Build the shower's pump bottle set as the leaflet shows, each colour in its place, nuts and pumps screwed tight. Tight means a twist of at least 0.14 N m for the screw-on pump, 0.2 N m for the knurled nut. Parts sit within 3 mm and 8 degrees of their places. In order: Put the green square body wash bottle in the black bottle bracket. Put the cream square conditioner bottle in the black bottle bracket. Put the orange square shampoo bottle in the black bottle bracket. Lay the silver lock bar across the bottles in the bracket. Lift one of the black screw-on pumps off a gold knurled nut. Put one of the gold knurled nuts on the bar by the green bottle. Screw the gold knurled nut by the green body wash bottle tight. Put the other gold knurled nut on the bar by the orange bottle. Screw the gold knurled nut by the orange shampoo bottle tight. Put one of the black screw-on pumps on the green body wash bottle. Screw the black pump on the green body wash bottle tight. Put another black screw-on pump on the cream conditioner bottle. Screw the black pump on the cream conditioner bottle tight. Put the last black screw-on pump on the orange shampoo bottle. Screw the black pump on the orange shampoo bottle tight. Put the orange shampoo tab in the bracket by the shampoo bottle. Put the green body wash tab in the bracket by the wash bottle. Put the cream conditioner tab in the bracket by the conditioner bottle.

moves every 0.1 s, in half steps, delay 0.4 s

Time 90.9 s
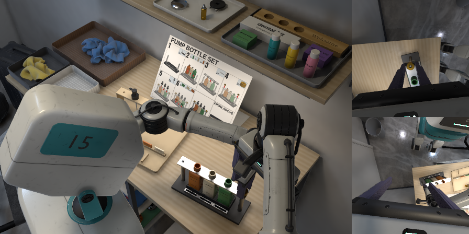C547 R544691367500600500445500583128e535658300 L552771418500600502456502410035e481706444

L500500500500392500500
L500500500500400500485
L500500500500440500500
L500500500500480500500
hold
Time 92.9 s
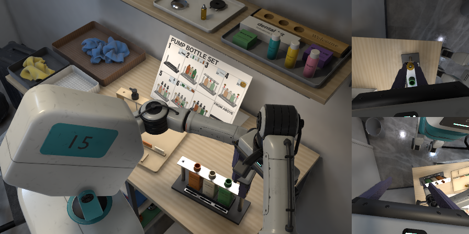C547 R544691367500600500445500583128e535658300 L552771418500600501433501426025e482706443

L500502502500608500500
L500502502500608500500
L500500502500610500500
L498500498500612502490
L498500498500610502490
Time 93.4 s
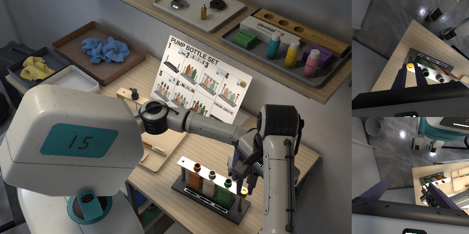C547 R544691367500600500445500583128e535658300 L551771418501600500402501521025e481706444

L498500500500610500500
L498500500500610500490
L500500502500602500490
L500500502500564500500
hold
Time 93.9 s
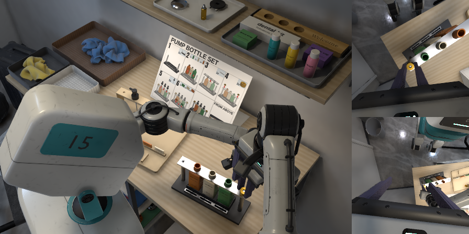C547 R544691367500600500445500583128e535658300 L552771419501600499469501595027e481707444

hold
hold
hold
hold
L500500500502502500514
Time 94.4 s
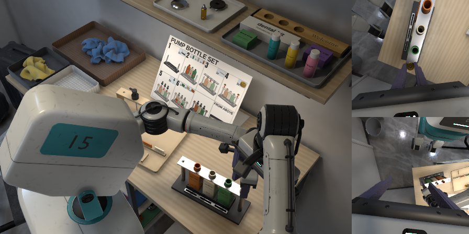C547 R544691367500600500445500583128e535658300 L552771419500600498517502599026e481707444

L500500500502502500508
hold
L500500500
hold
hold
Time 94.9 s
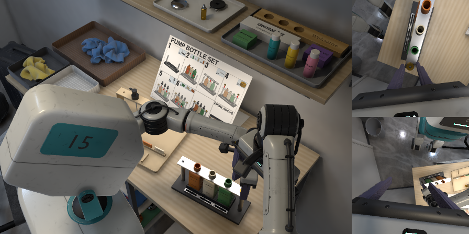C547 R544691368500600500445500583128e535658301 L552771419500600499517501598040e481707444

hold
hold
L498454502
L490412510500494500500
L468424539500470500500
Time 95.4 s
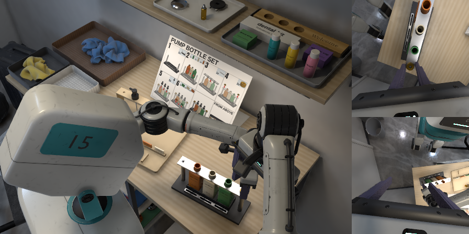C547 R544691367500600500445500583128e535658300 L552771419500600499518501598034e481707444

L445462571498444500500
L431502595498430500500
L423530602500424502505
L419538602500424502500
L421536604500424502500
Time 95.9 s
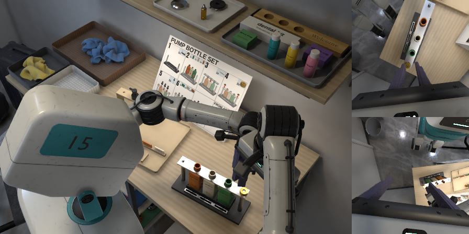C547 R544691367500600500445500583128e535658300 L547757425501600499502501600034e479700448

L421534606498422502500
L421536604498422502500
L425538603500424502500
L429538601500424502500e422510532
L427536601500424502500
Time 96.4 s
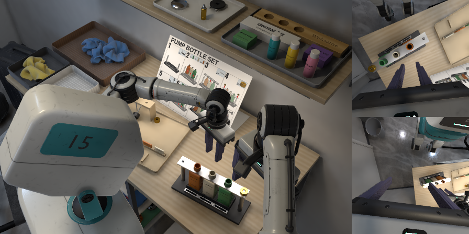C547 R544691367500600500445500583128e535659300 L526764453502600500435501576039e457703473

L425530603502424500505
L423530604502424500500
L425530605500424500500
L429532603500424502500
L431534601500426500500
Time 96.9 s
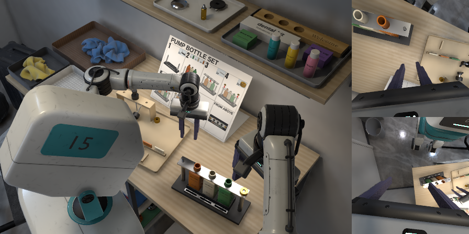C547 R544691367500600500445500583128e535659301 L503775485501600501400501503039e428708486

L433534595502428500500
L436532587502434500500
L451526568502450500500
L468518545502464500500
L481518525502478500500
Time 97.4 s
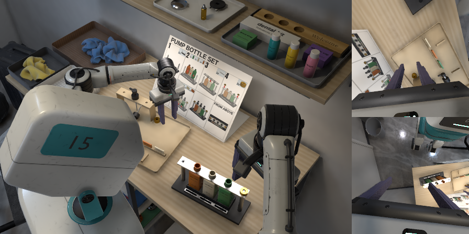C547 R544691367500600500445500583128e535659301 L484784513501600501424501436044e414712488

L487520513500490500500e498500500
L494526504
L500532498
L502524498
L502510500
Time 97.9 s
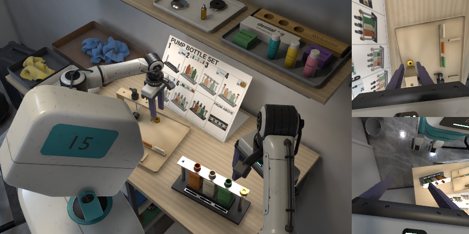C547 R544691367500600500445500583128e535659301 L475790524500600501447501415044e411714488

hold
hold
hold
hold
hold
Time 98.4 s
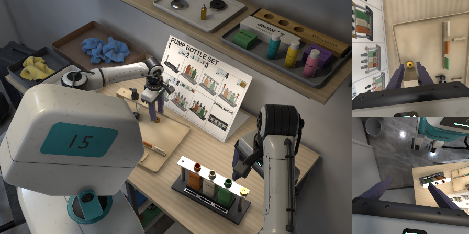C547 R544691367500600500445500583128e535658300 L475796525500600501447501415044e411716488

L498526502
L496550504
L498542504
L500518502
L500504498
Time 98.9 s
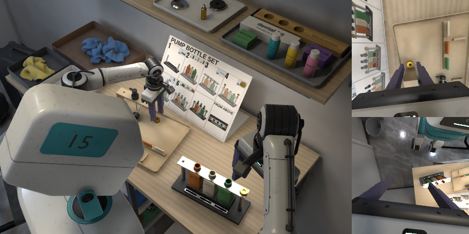C547 R544691367500600500445500583128e535658300 L475796525500600501447501415044e411716488

hold
hold
L500502500500498500476
L500500500
hold
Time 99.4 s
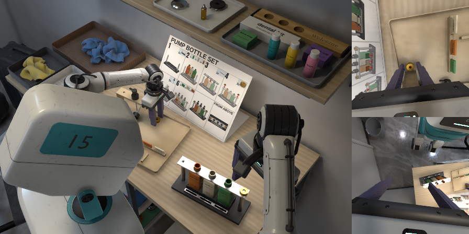C547 R544691367500600500445500583128e535658300 L474803525500600501447501415044e412718487

hold
hold
hold
L500500500500500500492
hold
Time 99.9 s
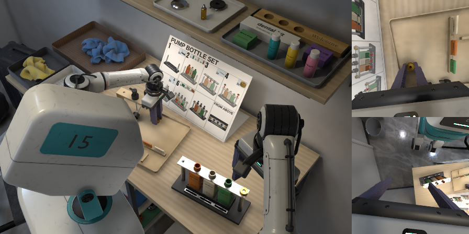C547 R544691367500600500445500583128e535658300 L474804525500600501448501415026e412719487

hold
L516480465500478500500
L530458425500456500500
L535446406502446502500
L537446402500442500500
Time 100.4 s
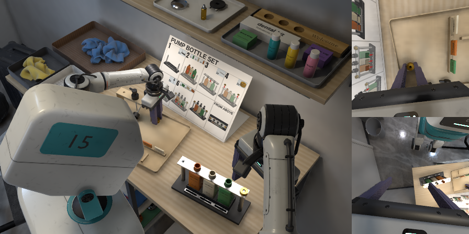C547 R544691367500600500445500583128e535658300 L474804525500600501448501415026e412719487

L541446400498440500500e514476503
L543444400496438500500e520480501
L541444398498438500500e530484501
L537444398498438500500e536482500
L537444400498440500500e540482498
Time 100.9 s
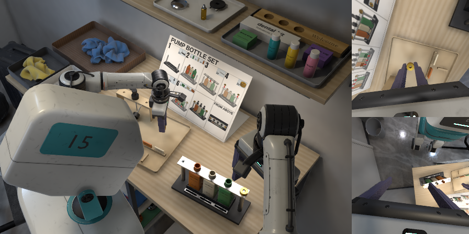C547 R544691367500600500445501583128e535659301 L484790500500600502496502400026e410713488

L537444402498440500500e548480496
L539446402500438502500e558478493
L541448404500440500500e569476487
L534454414498448500500e557474487
L525462431498458500500
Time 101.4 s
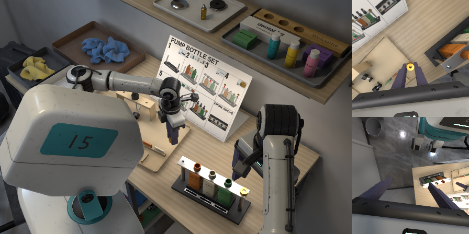C547 R544691367500600500445501583128e535658300 L495774472499600501552501415026e420708487

L514484455498474500500
L507504474500486500500
L505518488
L502526496
L500520500
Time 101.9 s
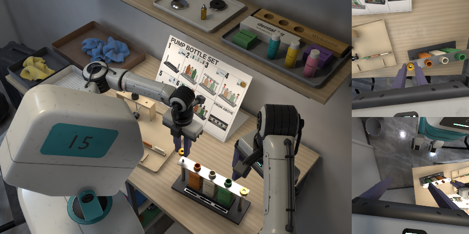C547 R544691367500600500445500583128e535658301 L503764452498600501583502445026e435702484

L498508500
L500502500
hold
hold
hold
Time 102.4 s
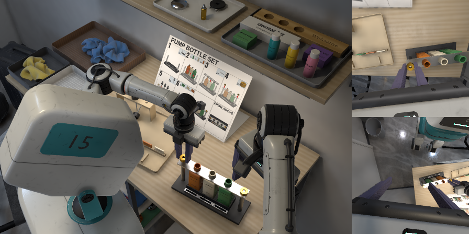C547 R544691367500600500445500583128e535658300 L503768450498600501585502447026e436704484

hold
L498508500498500500500
L496516498496500500500
L498512500
hold
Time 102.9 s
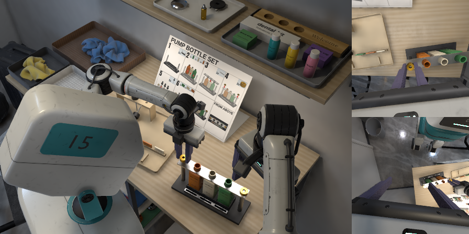C547 R544691367500600500445500583128e535658300 L503768450498600501585502447026e436704484

hold
L500504498500550500500
L500506498500600500500
L500506498500614500500
L500506498500614500500
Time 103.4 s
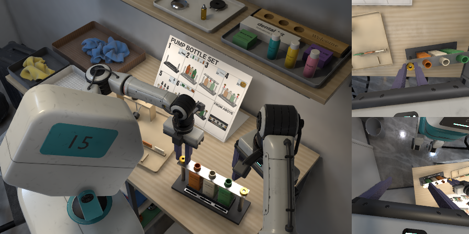C547 R544691367500600500445500583128e535658300 L503770450499600499585501447026e435705484

L500504498500616500500
L500504498500618500500e500498500
L500504498500616500500
L500504498500616500500
L500504498500616500500
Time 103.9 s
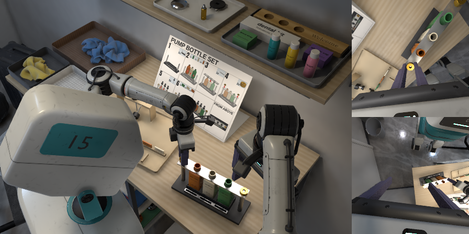C547 R544691367500600500445500583128e535658300 L503770449499600501509501400026e436707484

L500504500500616500500
L500504500500616500500
L500504500500616500500e500502500
L500504500500616500500
L500504500500616498500
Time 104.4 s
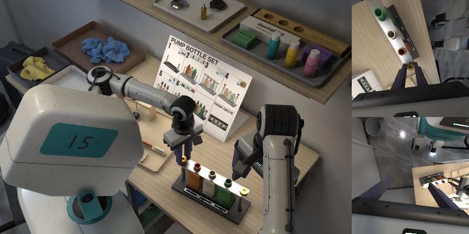C547 R544691367500600500445500583128e535658300 L502770449501600501410501457026e436708484

L502504500500616498500
L502504500500616500500e500502500
L502504500500618500500
L502504500500618498500
L502504500500616498500
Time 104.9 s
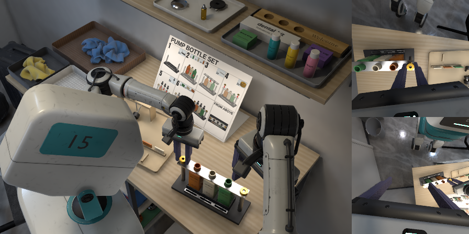C547 R544691367500600500445500583128e535658300 L501770450502600500421502562026e435709484

L502504500500608500514e498498500
L502504500500566500509
L502504500500522500500
hold
hold
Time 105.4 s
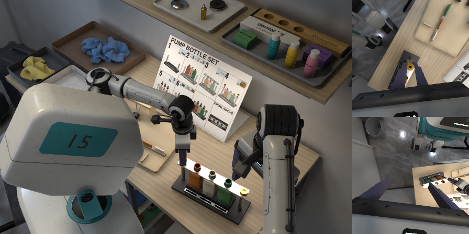C547 R544691367500600500445501583128e535659301 L502770451501600498519502598026e435709484

hold
hold
hold
L500500500500456500500
L500500500500410500500
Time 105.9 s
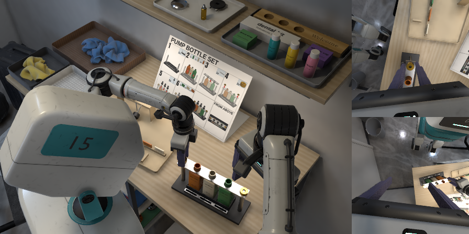C547 R544691367500600500445500583128e534659301 L502771451501600498528502596035e435709484

L500500500500394500500
L500502500500392500500
L500500500498394500500
L500500500498394500500e500494500
L500500502500392500500
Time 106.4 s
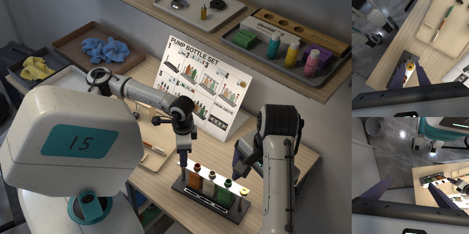C547 R544691367500600500445500583128e534659301 L502771450502600499474502596035e435709484

L498500500500392500500
L498498498498394500500
L500496500498394500500
L500498500500392500500e500494500
L500500500500394500500
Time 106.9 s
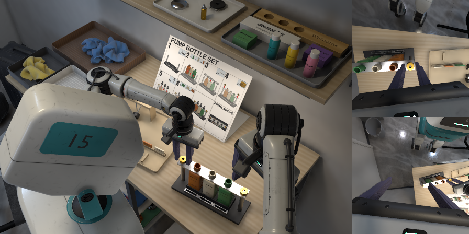C547 R544691367500600500445500583128e535658300 L501771450502600501404502526035e435708484

L500500498498394500500
L500500498498392500500
L500500500500392500500e498490500
L500500500500394500500
L500498500500394500500
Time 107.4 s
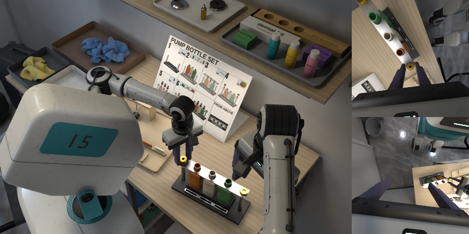C547 R544691367500600500445500583128e535658300 L502771449501600501428502431035e435708484

L500498502500394500500
L500500500500394500500
L500502500498392500500
L500500500498392500500
L500500502500394500500e498490500
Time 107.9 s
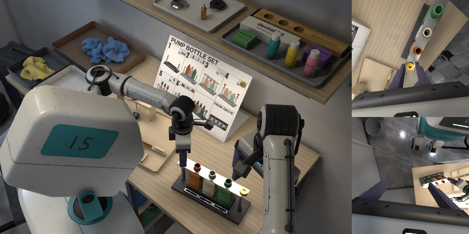C547 R544691367500600500445500583128e534659301 L502770449499600501522501403035e435706484

L500500500500394500500
L500500500500394500500
L500500500500394500500
L498500500500394500500
L498500500500392500500
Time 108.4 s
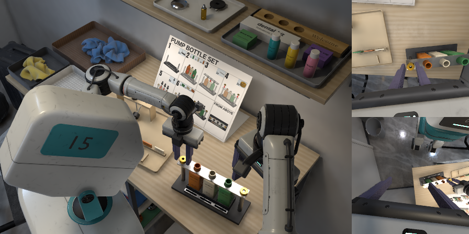C547 R544691367500600500445500583128e534659301 L503770450499600499595501470035e435705484

L500500500500400500485
L502500500498440500500
L502500500498480500500
hold
hold
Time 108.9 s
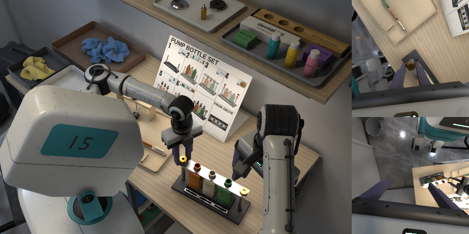C547 R544691367500600500445500583128e534659301 L502770451500600499576500564035e434705484

hold
L500500498500508502492
L500500498500546502500e504492498
L500500498500586500500
L500500498500604500500
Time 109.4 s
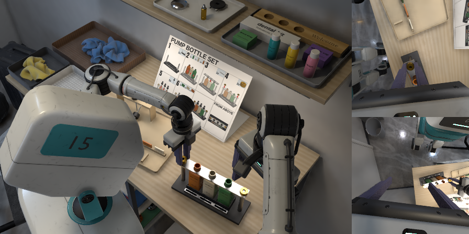C547 R544691367500600500445500583128e534659301 L502770451501600498570501571026e434705484

L498500500500608500500
L498500500500608500500
L498500500502608500500
L498500500500606500500
L498500500500606500500e500500500
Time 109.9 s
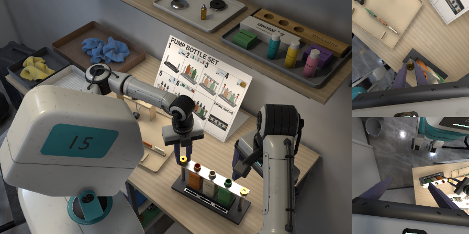C547 R544691368500600500445501583128e534659301 L503770450499600499599501513026e435705484

L498500500500608500500
L498500500500608500500
L498500500500606500500
L496500502500606500500
L496500500502608500500e500500500
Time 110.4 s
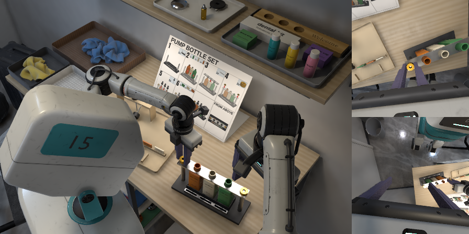C547 R544691367500600500445500583128e535659301 L503770450499600501553501415026e435706484

L496500500502608500500
L496500500500608500500
L496500500500606500500
L496500502502606500500e498494500
L496500502502608500500
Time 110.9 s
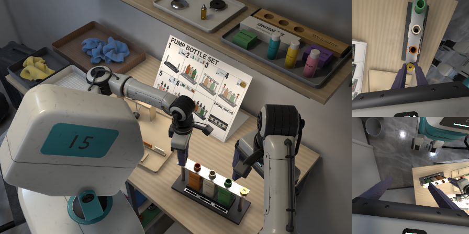C547 R544691368500600500445500583128e535658300 L502771449501600501454501411026e435707484

L498500502502608500500
L498500502502606500500
L498500502502606500500
L498500502502608500500
L500500502502608500500
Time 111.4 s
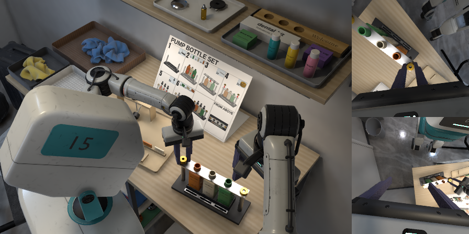C547 R544691367500600500445500583128e534659301 L502771449502600500400502494026e435708484

L500500502502606500500e500494500
L500500502500606500500
L500500502502606500500
L500502500502608498500
L502502500500600498514
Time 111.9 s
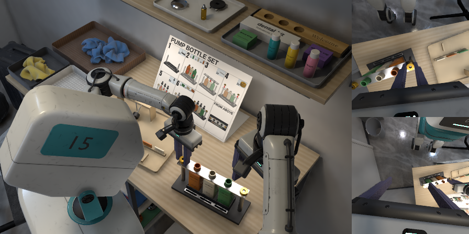C547 R544691367500600500445500583128e535659301 L501771450502600499444502583026e435708484

L502502500500562500509
hold
hold
L500500500
hold
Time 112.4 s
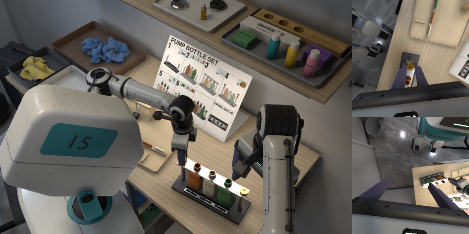C547 R544691367500600500445500583128e535659301 L502771451501600498528502596026e435709484

hold
hold
hold
hold
L500500500500454500500
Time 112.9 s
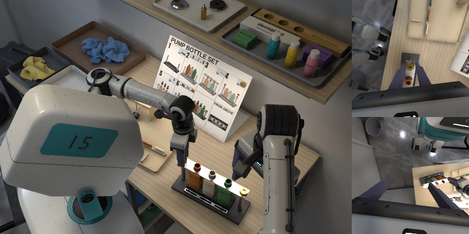C547 R544691367500600500445500583128e535659301 L502771451501600498529502596035e435709484

L500500500500408500500
L500500500500394500500e500494500
L500500500500394500500
L500500500500394500500
L498500500500392500500
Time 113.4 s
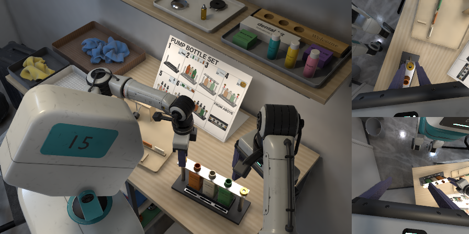C547 R544691367500600500445500583128e535659301 L502771451501600498505501600035e435709484

L500500500500392500500
L500500500500394500500e500494500
L500500500500394500500
L500498500500392500500
L500498500500392500500
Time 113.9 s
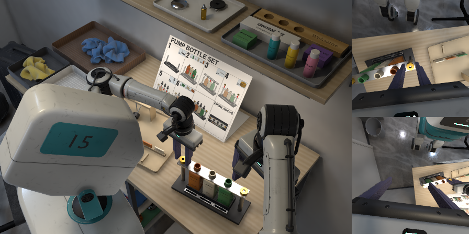C547 R544691367500600500445500583128e535658300 L501771450502600501411501546035e435709484

L500500500500394498500
L500500500500394498500e498492500
L500500500500392500500
L500500500500392500500
L500500500500394498500
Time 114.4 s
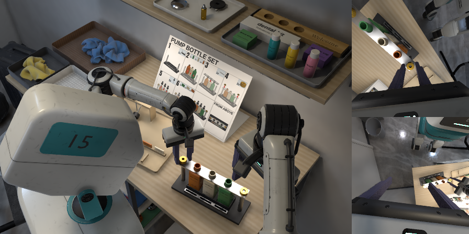C547 R544691367500600500445500583128e535658300 L502771449501600502415502448035e436708484

L500500500500394498500
L500500498500392500500
L500500500500392500500e500494500
L500500500500394498500
L500500500500394498500
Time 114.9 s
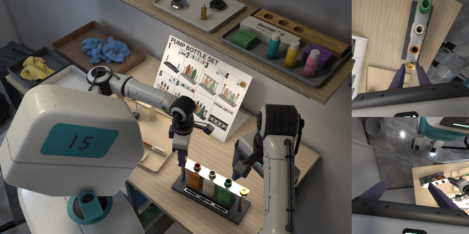C547 R544691367500600500445500583128e535659301 L502771449499600502501502400035e436707484

L500500500500394500500
L500500502500392500500e498492500
L500500502500392500500
L500498500500394500500
L500500500500394500500
